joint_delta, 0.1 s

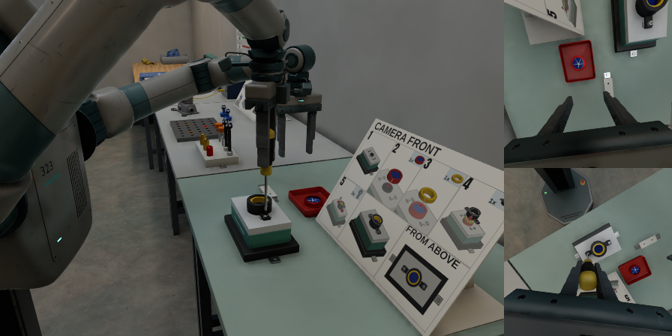R joints 139 -4 -121 89 -35 68 89, 509 112 221, 0 0 -100, 38 93 0, 29. L joints 103 55 -89 93 98 -101 -37, 616 397 136, 0 0 -100, -97 -26 0, 75. Torso joints 604. Base. Camera 449 -659 511, 3 93 -37, 100 -4 -1

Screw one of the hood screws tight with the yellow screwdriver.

R488513533490475532400490 L500500500501500500501500 B500500500
